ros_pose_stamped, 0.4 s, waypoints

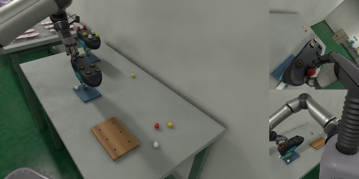R 443 -180 182, 1 0 -100, -57 -82 -1, 25, tips 12 20 104, 20 58 105, 5 58 105, -8 34 55. Base. Camera -194 -743 619, 73 31 -61, 40 -92 2
pose: {position: {x: 0.4428, y: -0.1799, z: 0.1816}, orientation: {x: -0.955, y: 0.297, z: -0.002, w: 0.003}}
gripper: {position: 0.0251}
thumb: {thumb_x: 0.0125, thumb_y: 0.0205, thumb_z: 0.1043}
index: {index_x: 0.0200, index_y: 0.0582, index_z: 0.1053}
middle: {middle_x: 0.0050, middle_y: 0.0581, middle_z: 0.1050}
ring: {ring_x: -0.0081, ring_y: 0.0338, ring_z: 0.0553}
base: {forward: 0.0000, left: 0.0000, turn_left: 0.000}

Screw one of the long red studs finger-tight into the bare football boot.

pose: {position: {x: 0.4421, y: -0.1798, z: 0.1821}, orientation: {x: -1.000, y: 0.016, z: 0.003, w: 0.002}}
gripper: {position: 0.0150}
thumb: {thumb_x: 0.0125, thumb_y: 0.0245, thumb_z: 0.1042}
index: {index_x: 0.0200, index_y: 0.0520, index_z: 0.1054}
middle: {middle_x: 0.0050, middle_y: 0.0522, middle_z: 0.1050}
ring: {ring_x: -0.0082, ring_y: 0.0333, ring_z: 0.0557}
base: {forward: 0.0000, left: 0.0001, turn_left: 0.000}
